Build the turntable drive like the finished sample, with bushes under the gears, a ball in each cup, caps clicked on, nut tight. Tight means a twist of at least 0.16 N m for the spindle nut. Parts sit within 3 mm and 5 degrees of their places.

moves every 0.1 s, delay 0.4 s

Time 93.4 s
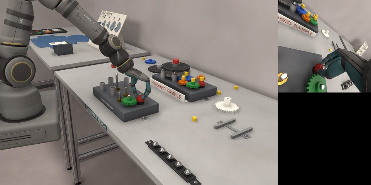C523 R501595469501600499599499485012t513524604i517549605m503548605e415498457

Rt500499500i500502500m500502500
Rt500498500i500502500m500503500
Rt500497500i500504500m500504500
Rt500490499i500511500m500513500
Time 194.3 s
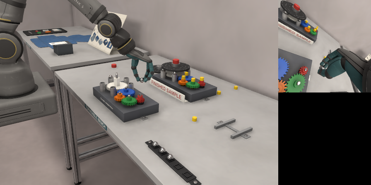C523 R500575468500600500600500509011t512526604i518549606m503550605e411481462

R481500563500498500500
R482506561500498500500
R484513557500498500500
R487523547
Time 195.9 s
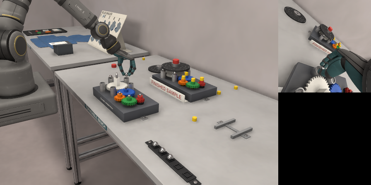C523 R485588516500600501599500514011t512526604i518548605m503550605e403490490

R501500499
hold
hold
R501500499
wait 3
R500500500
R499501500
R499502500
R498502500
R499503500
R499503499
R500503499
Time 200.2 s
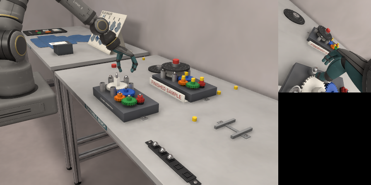C523 R485581513500600501599500514037t513515604i518564605m504564605e401486484

R520500434500503500500
R520504433
R520506435500503500500
R520507436500504500500
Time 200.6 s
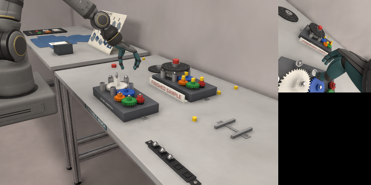C523 R489576497500600501599500513037t513515604i518564605m504564605e404481472

R520509435500504500500
R520510434500504500500
R520510434500504500500
R521509434500504499500
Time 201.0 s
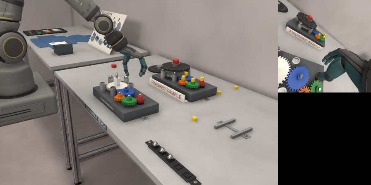C523 R496577476500600501599500511037t513515604i518564605m504564605e410481462

R521510435500504499500
R520511435500504500500
R520512436500504500500
R520513436500504500500
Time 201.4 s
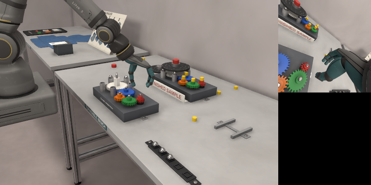C523 R502580456500600501600500506037t513515604i518564605m504564605e417483452

R521514435500504499500
R521515434500504499500
R520515434
R519517436499503500500
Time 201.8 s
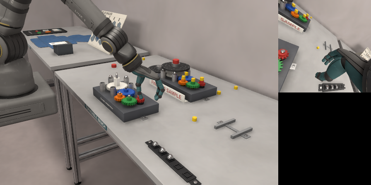C523 R509584436500600501600500502037t513515604i518564605m504564605e424487442

R517520439
R514526449499502500500
R511531461
R509533474
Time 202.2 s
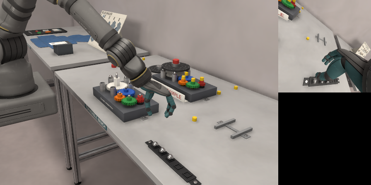C523 R516589415500600502600500499037t513515604i518564605m504564605e431495431

R507531484e512525487
R505525491
R503518494
R502512497
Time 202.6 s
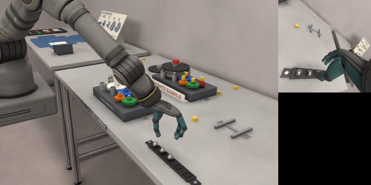C523 R520597399500600501600500497037t513515604i518564605m504564605e436506423

R501506498
hold
hold
hold
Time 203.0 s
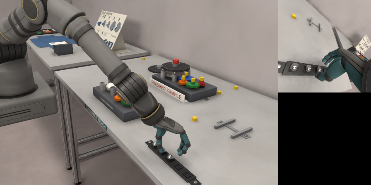C523 R522605396500600501600500497037t513515604i518564605m504564605e439511421

hold
hold
R500499502
hold
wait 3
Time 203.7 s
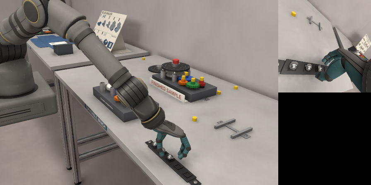C523 R522606396500600501600500496037t513515604i518564605m504564605e439512421

R499501500
R499502500
R499504500
R499505500
R499505500
R499504500
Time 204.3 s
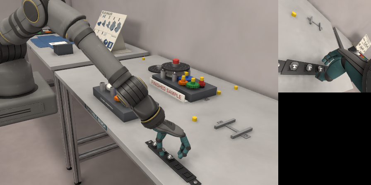C523 R522606396500600501600500496037t513515604i518564605m504564605e439511421

hold
hold
hold
hold
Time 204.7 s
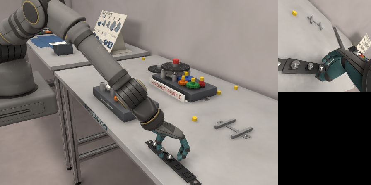C523 R521608396500600501600500496037t513515604i518564605m504564605e439512420

Rt500505500i500495500m500495500
hold
Rt500505500i500495500m500495500
Rt500504500i500495500m500495500
Rt500504500i500495500m500495500
Rt500504500i500495500m500495500
